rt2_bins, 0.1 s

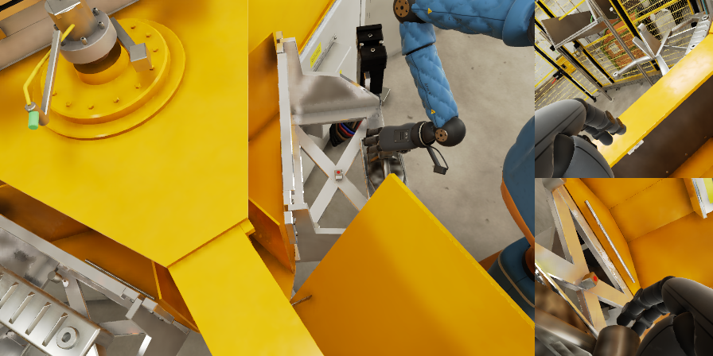R 239 -435 1097, -8 -44 -89, 87 -46 15, 61, tips 17 8 123, 27 85 125, 6 85 125, -16 85 121. L 419 197 1752, 0 0 -100, -100 0 0, 96, tips 17 13 122, 29 -106 124, 6 -107 125, -18 -107 121. Camera 692 152 2198, -10 -51 -85, -90 41 -14

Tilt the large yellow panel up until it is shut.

0 130 128 137 129 126 130 95 128 128 128 128 128 128 128 128 128 128 128 128 128 128 128 128 128 128 0 128 128 128 128 128 128 128 128 128 128 128 128
